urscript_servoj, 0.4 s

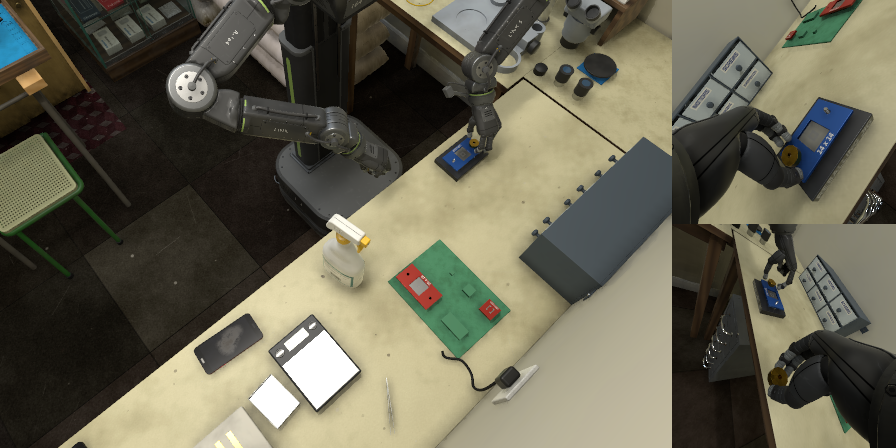R joints 33 79 -65 129 56 -36 11, 379 -232 909, 0 0 -100, 71 71 0, 18, tips 13 23 104, 20 54 105, 5 53 105, -9 36 47, -18 35 43. L joints 90 24 -131 108 28 -49 102, 482 49 869, -1 0 -100, -95 32 1, 36, tips 12 -15 104, 20 -63 105, 5 -64 105, -8 -34 55, -18 -33 50. Torso joints 790. Base. Camera 783 -713 1903, -32 29 -90, 67 75 0
servoj([0.5756, 1.3800, -1.1271, 2.2431, 0.9739, -0.6271, 0.1839]) # right
rq_move(198) # right
set_thumb([0.013, 0.023, 0.104]) # right
set_index([0.020, 0.054, 0.105]) # right
set_middle([0.005, 0.053, 0.105]) # right
set_ring([-0.009, 0.036, 0.047]) # right
set_little([-0.018, 0.035, 0.043]) # right
servoj([1.5780, 0.4219, -2.2800, 1.8812, 0.4823, -0.8468, 1.7740]) # left
rq_move(140) # left
set_thumb([0.012, -0.015, 0.104]) # left
set_index([0.020, -0.063, 0.105]) # left
set_middle([0.005, -0.064, 0.105]) # left
set_ring([-0.008, -0.034, 0.055]) # left
set_little([-0.018, -0.033, 0.050]) # left
set_torso([0.790])
set_base([0.000, 0.000, 0.0000])

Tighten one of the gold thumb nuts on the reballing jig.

servoj([0.5766, 1.3810, -1.1263, 2.2451, 0.9752, -0.6288, 0.1844]) # right
rq_move(246) # right
set_thumb([0.013, 0.035, 0.101]) # right
set_index([0.019, 0.047, 0.103]) # right
set_middle([0.005, 0.048, 0.103]) # right
set_little([-0.018, 0.034, 0.044]) # right
servoj([1.4762, 0.2897, -2.1422, 1.8135, 0.6982, -1.3516, 2.2011]) # left
rq_move(139) # left
set_thumb([0.012, -0.014, 0.104]) # left
set_little([-0.017, -0.033, 0.049]) # left
set_base([0.000, 0.000, 0.0002])
